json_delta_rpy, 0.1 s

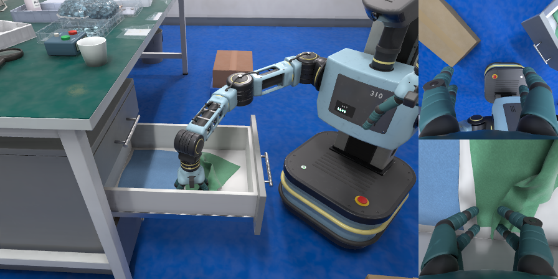R 622 -247 332, 0 0 -100, -81 59 0, 30, tips 18 -23 131, 19 23 131, -19 23 131, -19 -23 131. L 386 182 699, 0 0 -100, 0 -100 0, 112, tips 19 66 131, 19 -66 131, -19 -66 131, -19 66 131. Camera 1017 280 1059, -53 -59 -60, -74 67 0

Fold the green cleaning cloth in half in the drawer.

{"right": {"position": {"x": 3.9, "y": -4.5, "z": 0.8}}}
